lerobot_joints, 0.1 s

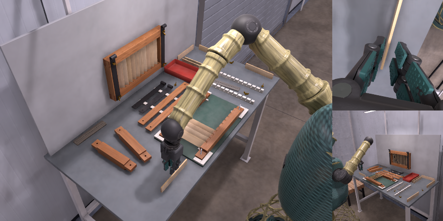R joints 128 2 53 102 -52 -54 -1, 628 179 98, 0 1 -100, -97 25 0, 20. Torso joints 596. Base. Camera 331 848 1127, 31 -65 -69, -90 -43 0
{"j1.pos": 128.1, "j2.pos": 1.9, "j3.pos": 53.4, "j4.pos": 102.1, "j5.pos": -51.6, "j6.pos": -54.4, "j7.pos": -1.0, "grip.pos": 18, "t1.pos": 595.8, "forward.pos": 0.0, "left.pos": 0.0, "turn_left.pos": 0.0}

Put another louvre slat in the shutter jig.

{"j1.pos": 127.5, "j2.pos": 1.2, "j3.pos": 54.0, "j4.pos": 101.3, "j5.pos": -52.2, "j6.pos": -55.3, "j7.pos": -2.3, "grip.pos": 18, "t1.pos": 594.3, "forward.pos": 0.0, "left.pos": 0.0, "turn_left.pos": 0.0}
